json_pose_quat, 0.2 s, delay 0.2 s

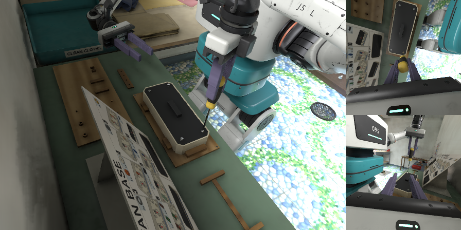R 352 -123 144, -25 97 -7, 97 25 0, 44. L 321 190 215, 0 0 -100, -96 -28 0, 29. Base. Camera 672 467 583, -42 -52 -74, -83 55 9
{"right": {"position": [0.352, -0.123, 0.144], "rotation": [0.540, -0.448, -0.578, -0.417], "gripper": 0.044}, "left": {"position": [0.321, 0.190, 0.215], "rotation": [0.000, -0.801, 0.598, 0.001], "gripper": 0.029}, "base": [0.000, 0.000, 0.000]}

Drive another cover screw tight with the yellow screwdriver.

{"right": {"position": [0.353, -0.123, 0.144], "rotation": [0.539, -0.448, -0.579, -0.417]}, "left": {"position": [0.322, 0.189, 0.215], "rotation": [-0.002, -0.962, 0.273, 0.003], "gripper": 0.000}}
